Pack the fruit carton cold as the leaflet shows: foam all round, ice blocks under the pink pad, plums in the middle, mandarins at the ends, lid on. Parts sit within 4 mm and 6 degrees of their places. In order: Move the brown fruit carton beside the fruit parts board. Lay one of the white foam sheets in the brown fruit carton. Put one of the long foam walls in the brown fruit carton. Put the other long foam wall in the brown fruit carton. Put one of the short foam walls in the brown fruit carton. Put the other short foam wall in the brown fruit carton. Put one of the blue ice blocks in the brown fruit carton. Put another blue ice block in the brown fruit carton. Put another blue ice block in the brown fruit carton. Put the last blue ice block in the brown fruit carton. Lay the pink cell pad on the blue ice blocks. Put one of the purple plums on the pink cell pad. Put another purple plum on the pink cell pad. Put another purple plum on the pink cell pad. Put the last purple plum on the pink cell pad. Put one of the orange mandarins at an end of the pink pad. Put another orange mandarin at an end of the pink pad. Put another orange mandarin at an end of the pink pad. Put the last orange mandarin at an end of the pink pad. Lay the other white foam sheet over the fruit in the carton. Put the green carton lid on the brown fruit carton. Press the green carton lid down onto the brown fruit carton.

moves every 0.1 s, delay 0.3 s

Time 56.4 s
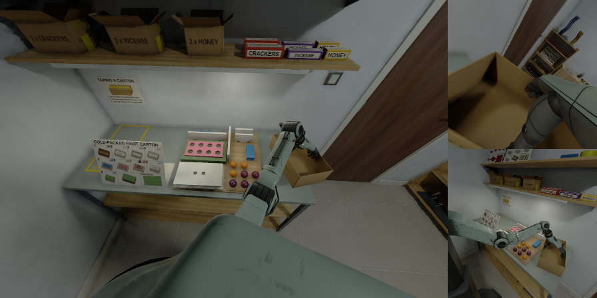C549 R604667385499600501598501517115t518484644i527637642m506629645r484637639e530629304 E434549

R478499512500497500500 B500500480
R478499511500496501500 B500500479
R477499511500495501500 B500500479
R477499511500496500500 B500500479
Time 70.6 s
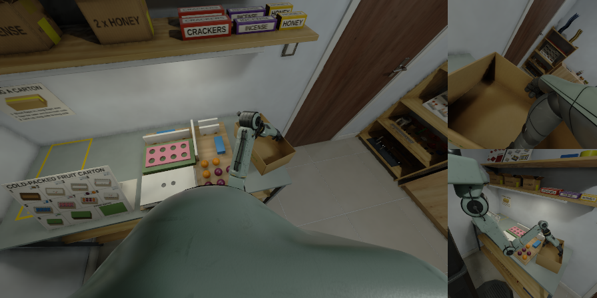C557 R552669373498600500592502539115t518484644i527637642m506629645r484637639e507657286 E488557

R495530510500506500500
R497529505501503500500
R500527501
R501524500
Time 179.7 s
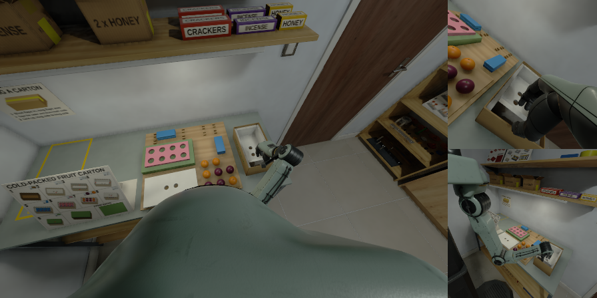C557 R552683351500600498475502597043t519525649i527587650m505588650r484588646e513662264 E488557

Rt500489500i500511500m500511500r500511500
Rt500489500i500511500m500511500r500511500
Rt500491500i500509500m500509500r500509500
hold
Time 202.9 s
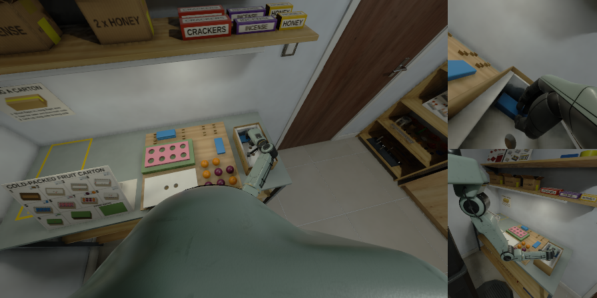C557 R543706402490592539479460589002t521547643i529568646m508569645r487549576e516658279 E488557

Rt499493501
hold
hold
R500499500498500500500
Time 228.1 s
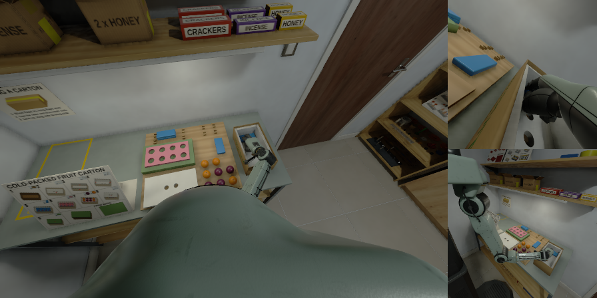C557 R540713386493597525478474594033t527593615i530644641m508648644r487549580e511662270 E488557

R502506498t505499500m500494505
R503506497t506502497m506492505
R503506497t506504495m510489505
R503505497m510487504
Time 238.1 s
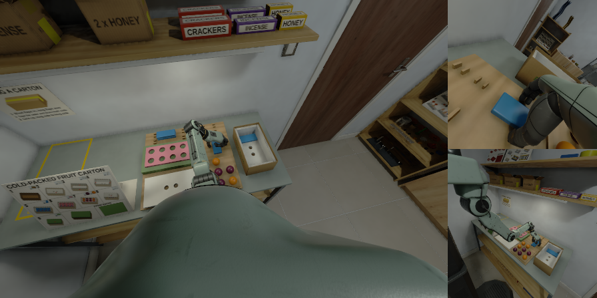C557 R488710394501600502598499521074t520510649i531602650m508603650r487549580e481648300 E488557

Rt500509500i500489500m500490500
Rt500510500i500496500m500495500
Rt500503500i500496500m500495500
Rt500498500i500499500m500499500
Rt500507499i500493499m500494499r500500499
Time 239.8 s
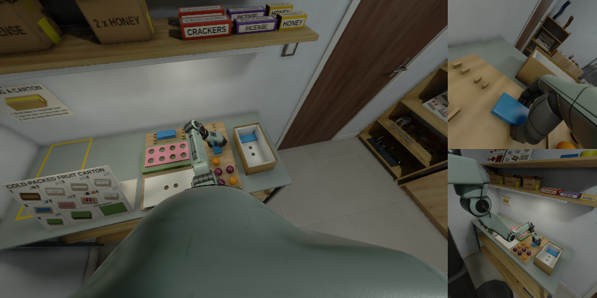C557 R488710394501600502598499521052t519518649i531589650m508590650r487550570e481648300 E488557

R500470500t500503500i500498500r500499503
R501463499r500499503
R501459499r500500503
R500458500
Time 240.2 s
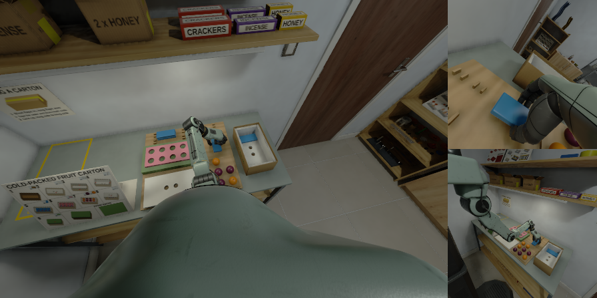C557 R488702394500600502598499521053t520518649i531589650m508590650r487550572e481648300 E488557

R503459499499497500500t500503500m500499500r500500502
R509463496499492500500
R516473493499488500500r500499502
R522488492500485499500
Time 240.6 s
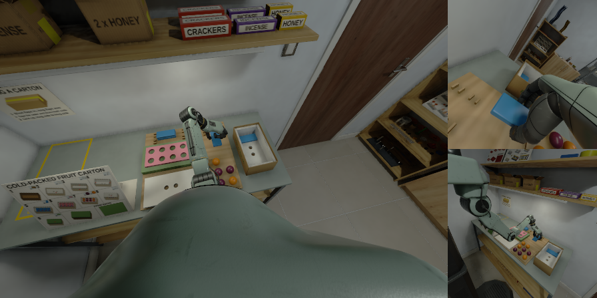C557 R488684393500600502598499522053t520517649i531589651m508590650r487549576e480647301 E488557

R524497491500484499500t500502499
R524500490500483500500
R524499490500483500500
R524498489500483500500t501504500i499498499
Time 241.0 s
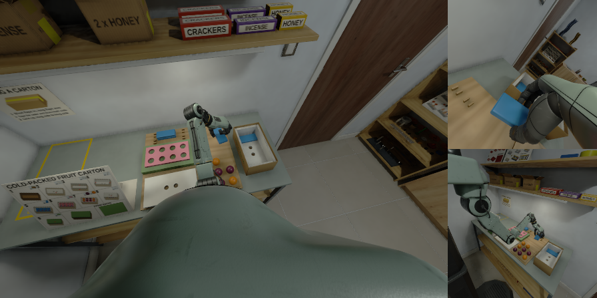C557 R496675390501600502591499540053t520517649i531589651m508590650r487548578e484651297 E488557

R524498489500483500500t501506500m500498499r500501499
R524499489500483500500i499497499r500501497
R524499489500483500500t501508499
R524499489500483500500t501509499i500496499m500497499r500500497
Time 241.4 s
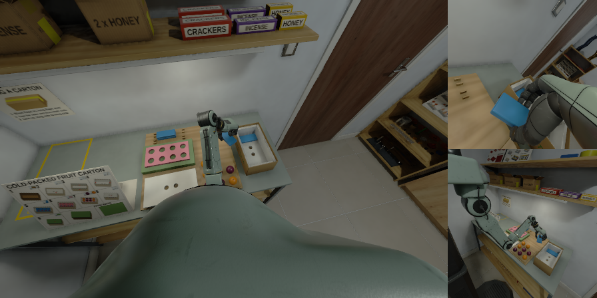C557 R506674386500600501578499563053t520517649i531589650m508590650r487548578e491656288 E488557

R525499489500483500500i500495499r500500497
R525499489500483500500r500500497
R525498489500483500500r500501497
R525499489500483500500r500501497
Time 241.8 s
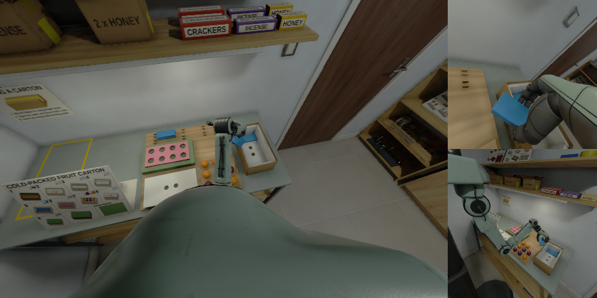C557 R517674381500600501558499582052t520519649i531589650m509590650r487549574e497660279 E488557

R525499490501483500500
R525499490500483500500r500501498
R525500490500483500500
R525500490500483500500
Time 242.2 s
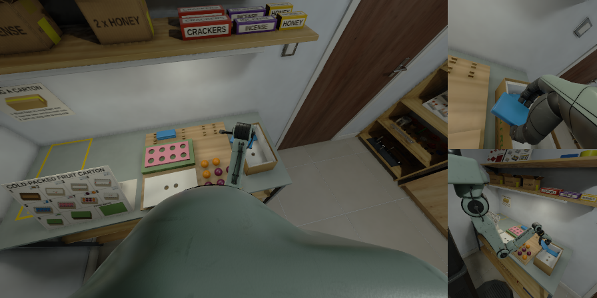C557 R528674377499600501534499594052t520519649i531589650m509590650r487550570e503661274 E488557

R524500489500483500500
R524499490500483500500
R523499490500484500500
R521500491499486500500
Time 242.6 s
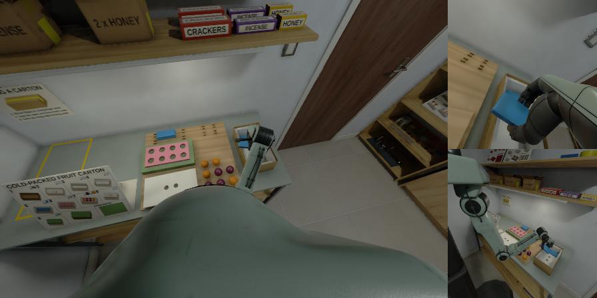C557 R539674372499600501508499600052t520519649i531589650m509590650r487551569e509661273 E488557

R517505492499488500500
R512513495500492500500
R507516497500496500500
R502514498
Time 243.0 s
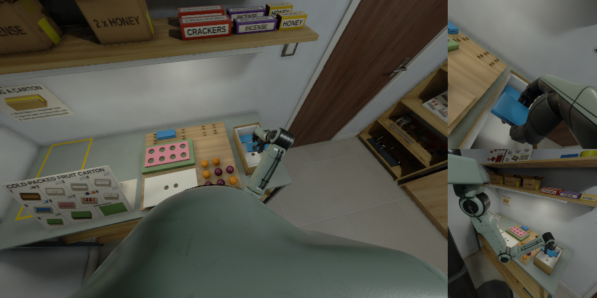C557 R548674368499600501484499599052t520519649i531589650m509590650r487551569e515660275 E488557

R499509500
hold
R500500500
R500499500500499500500
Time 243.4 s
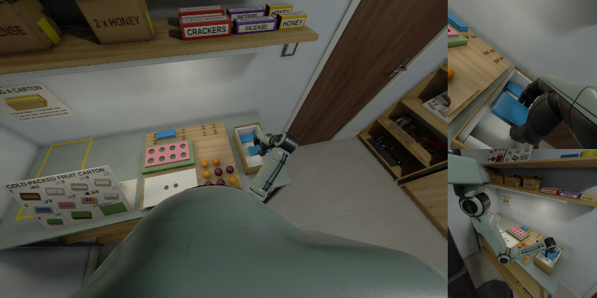C557 R551680367499600501478499598052t520519649i531589650m509590650r487551569e517660273 E488557

hold
hold
R500504500
R500510500
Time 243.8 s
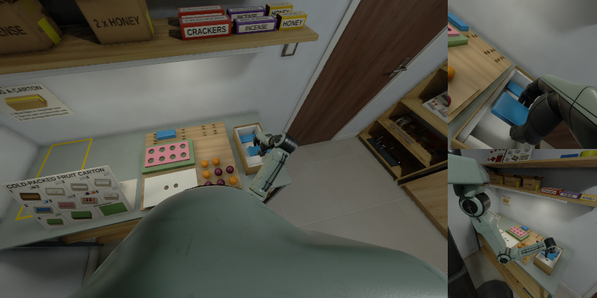C557 R551681367499600501478499597052t520519649i531589650m509590650r487551569e517660273 E488557

R500516500
R500521500
R500526501
R500531502
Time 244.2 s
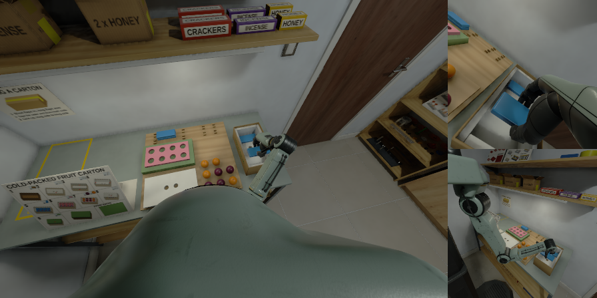C557 R551684367499600501478499597052t520519649i531589650m509590650r487551569e516660273 E488557

R500532502
R500529501
R500523500
R500518499
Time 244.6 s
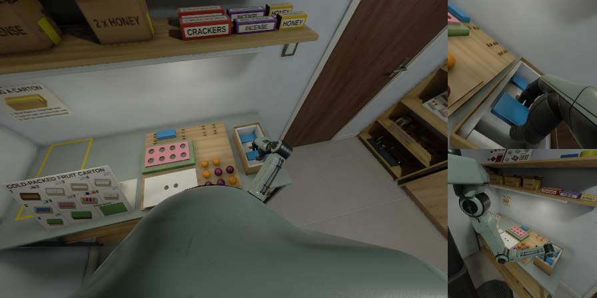C557 R551697368499600500478500597052t520519649i531589650m509590650r487551569e514661270 E488557

R500513499
R500509500
hold
hold
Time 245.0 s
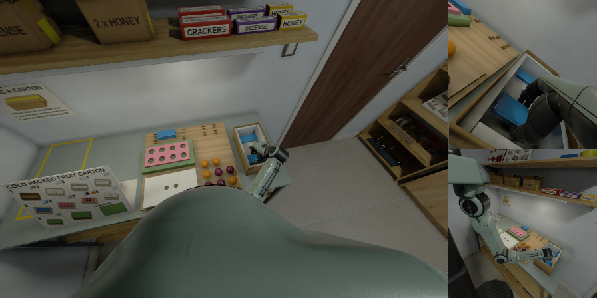C557 R551706368499600500478499597052t520519649i531589650m509590650r487551569e513661269 E488557

hold
R500500500t500506500i500497500
Rt500502500i500499500m500499500
Rt500499500i500501500m500501500
hold
Rt500499500i500501500m500501500
Rt500499500i500501500m500501500
Rt500497500i500503500m500503500
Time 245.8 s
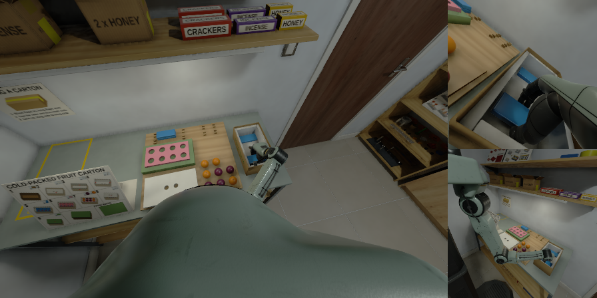C557 R551708368499600501478499597055t520517649i531591650m509591650r487551569e513662268 E488557

Rt500496500i500504500m500504500
Rt500498500i500505500m500505500r500499503
Rt500501500r500499506
Rr500499506
R500499500498499499500r500499506
R499497500497499499500r500499505
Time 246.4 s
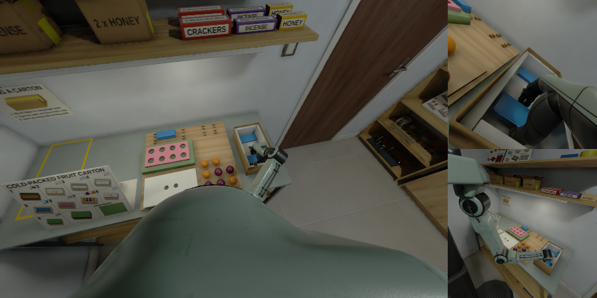C557 R551708368499600501478499597063t520514649i531595650m509596650r487550570e513662268 E488557

R500495501495500499500t499500500r500499504
R500494502492500498500
R500493503491500498500
R500493504490499498500
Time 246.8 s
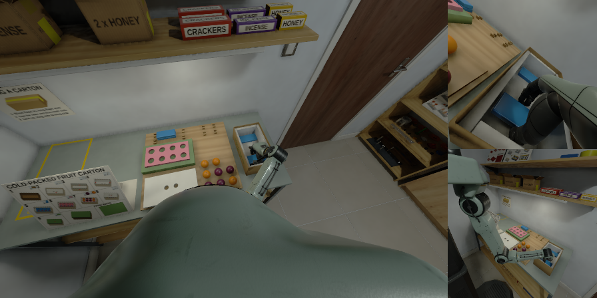C557 R551707368500600497477503597062t520515649i531596650m509597650r487549578e513661269 E488557

R500494507489499497500
R498496509488500497500
R497496509488500497500
R497495509488500497500
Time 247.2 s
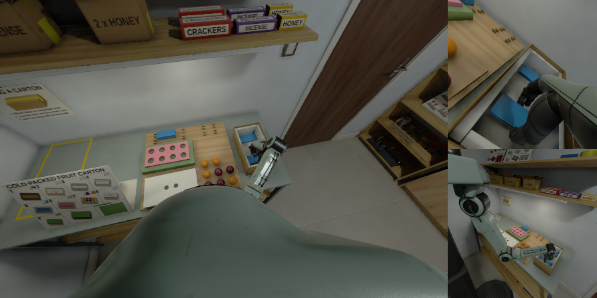C557 R551705369503598483477517596062t519515649i531596650m509597650r487549579e516659276 E488557

R498496508490500497500
R499498507492500498500
R499499505494500499500
R500498504497500499500
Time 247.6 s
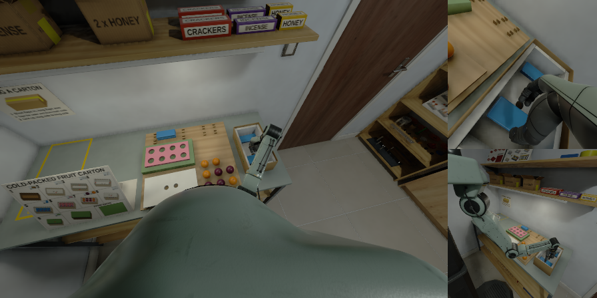C557 R550703372508593465478536591062t519515649i531596650m509597650r487549579e518654287 E488557

R500499501499500499500
hold
R500500500500500500500
hold
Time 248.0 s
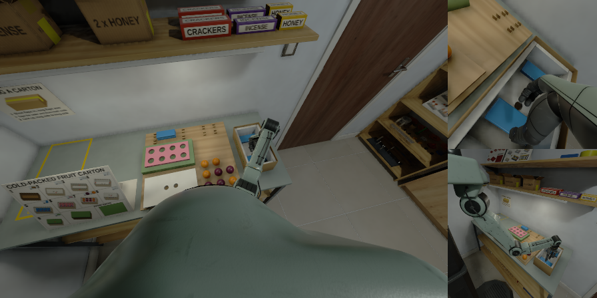C557 R550702374509590458479543588062t519515649i531596650m509597650r487549579e519650294 E488557

Rt500502500i500498500m499498500
R500501500t500505500i500495500m499495500
R499502500t500509500i500491500m500492500
R500503499t500511500i500490500m500490500
R500504499t500503500i500498500m500499500
R500505499t501514497i499493499m500493498r500500498
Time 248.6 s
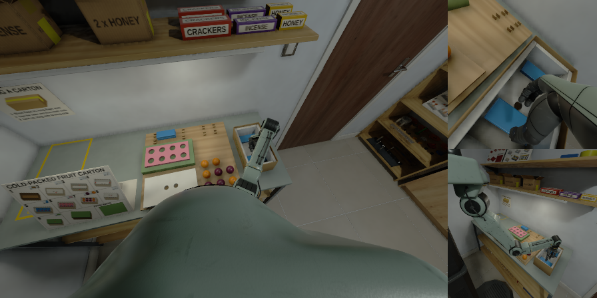C557 R550702374509590458479543588059t519517649i531595650m508595650r487549579e519650294 E488557

R500505498t500499500i500498500m500498500r500500501
R500503496t500502500i500497500m500496500r500500501
R501501495t500506500i500497500m500498500r500499500
R501500494t502521495i499490498m500491497r500500496
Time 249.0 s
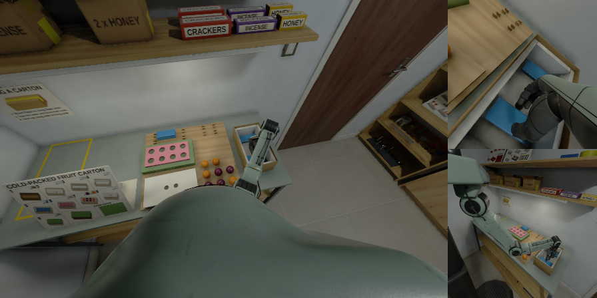C557 R550704373509590458479543588042t520526648i531587650m508588649r487549579e519651294 E488557

R501500493t500499500i500500501m500500501r500500501
R502500493i500503501r500500501
R503500493m500504502
R502500492i500503500
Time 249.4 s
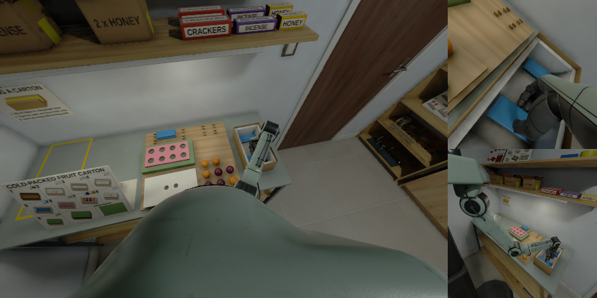C557 R551705372509590458479543588026t520536647i530581649m508582648r487548578e519652292 E488557

R502500492i500501500
R502500493
R501500494i500499500
R501500495
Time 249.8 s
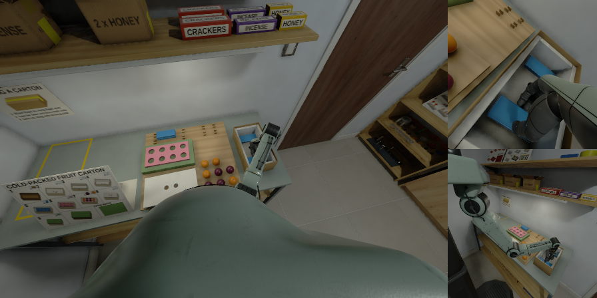C557 R551705368509590458479543588036t520529648i531584650m508584650r487548579e519653289 E488557

R501500496
R501500497
hold
hold
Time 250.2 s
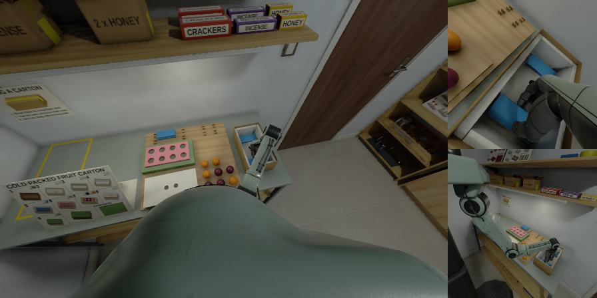C557 R552705366509590458479543588036t519528648i531584650m508584650r487548579e518654287 E488557

hold
R500501499i500499499
R500501497
R500500497
R500499498
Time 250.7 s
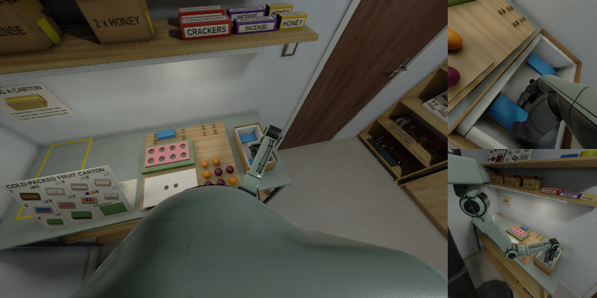C557 R552705365509590458479543588036t519528648i531584650m508584650r487548579e518654287 E488557

hold
R500500499i500500501
hold
hold
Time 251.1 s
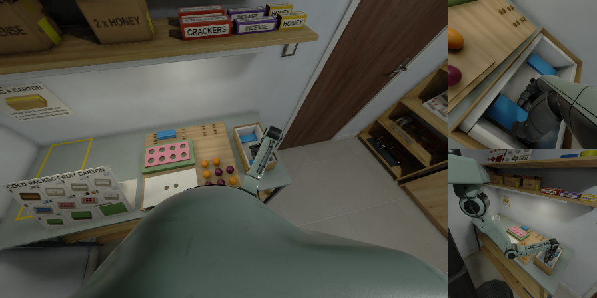C557 R552705364509590458479543588036t519528648i531583649m508584650r487548579e518655286 E488557

hold
R500496503
R499491507i500500499
R497483510502500500500
R496476512504500501500
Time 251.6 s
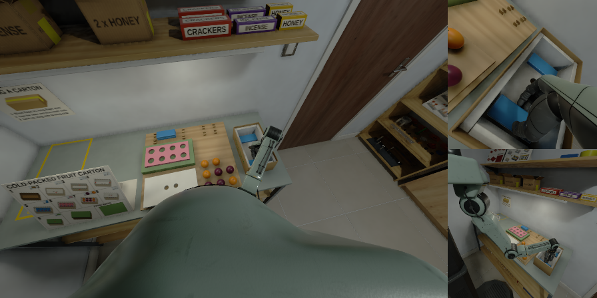C557 R552705364509590458479543588036t519528648i531584650m508584650r487548579e518655286 E488557

R496467513507500502500
R495460513509500503500
R491457514510501503500
R485459516510501503500
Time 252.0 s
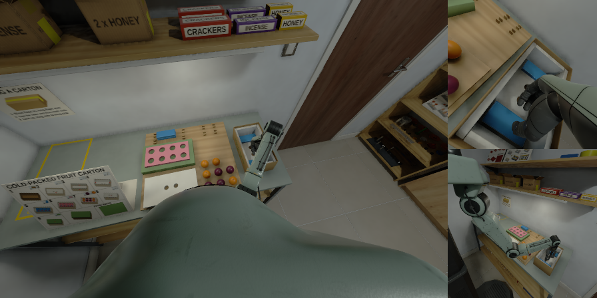C557 R551696369509592462478539590036t519528648i531584649m508584650r487548579e519653288 E488557

R472468516509501502500
R460478516507500502500
R453489515505500502500
R450495513504501501500
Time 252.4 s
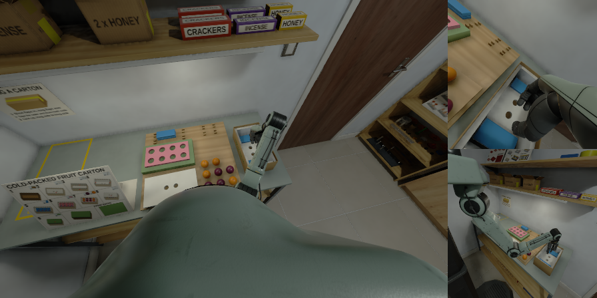C557 R546678376505597477478524595036t519528648i531584649m508584650r487548579e519652290 E488557

R450498512504501501500
R450497512504500501500
R450497512504500502500
R450496512503500502500
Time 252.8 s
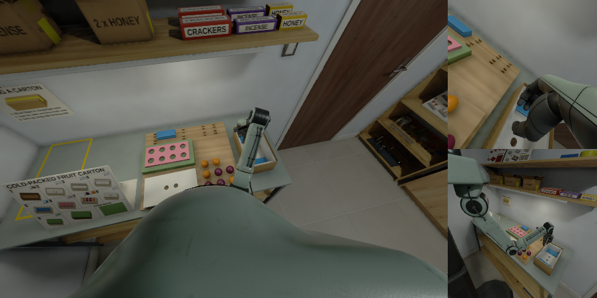C557 R525674383503599485479516596036t519528648i531584649m508584650r487548579e512654290 E488557

R450496512504500501500
R450496512504500501500
R450496512504500501500
R451497512504500501500
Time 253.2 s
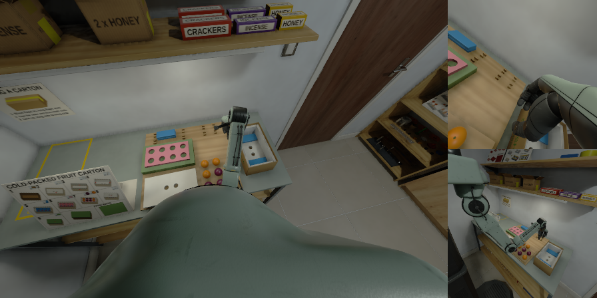C557 R503672388502599490479511597036t519528648i531584649m508584650r487548579e503655290 E488557

R451498512503500501500
R450498512503501502500
R451498513503500501500
R451499514503500501500
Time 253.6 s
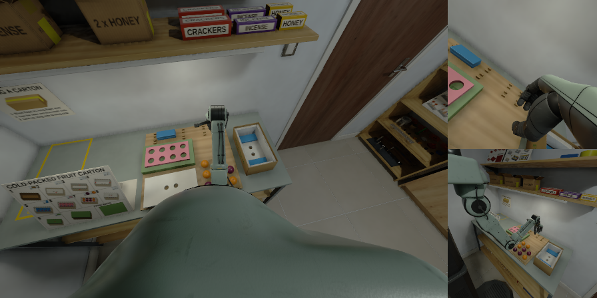C557 R481671394501600495479505598036t519528648i531584649m508584650r487548579e495654292 E488557

R450501514
R449503513
R449504513
R450505513502500500500
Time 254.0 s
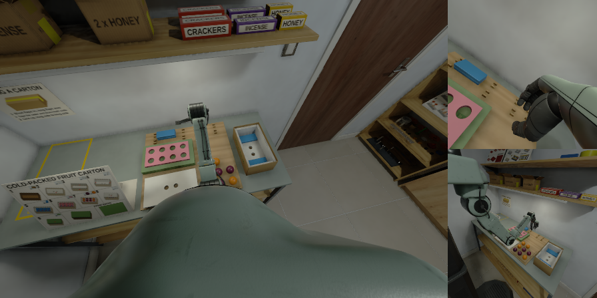C557 R458670400500600498480502598036t520528648i531584649m508584650r487548579e486652296 E488557

R451505513
R452505513
R452504514501500501500
R451504515
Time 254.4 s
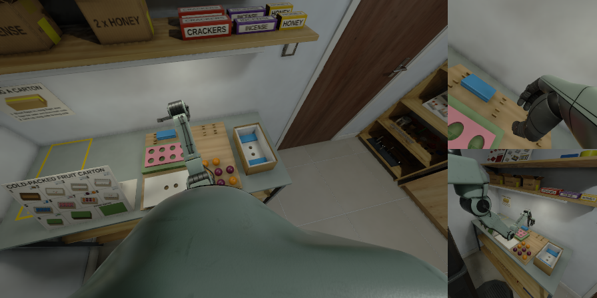C557 R436672406500600499480501598036t520528648i531584649m508584650r487548579e476647301 E488557

R454504513
R459503511
R467502509
R475502508502499501500
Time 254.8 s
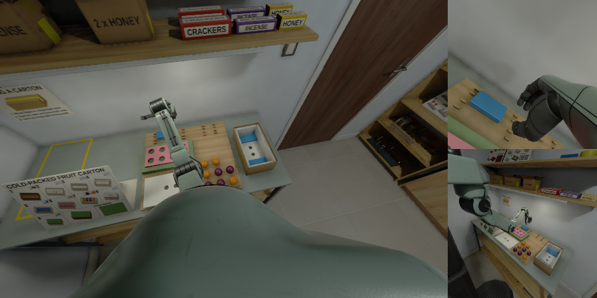C557 R414674412500600499479501598036t520528648i531584649m508584650r487548579e465638308 E488557

R483502506
R489501504
R495500502
R499500501
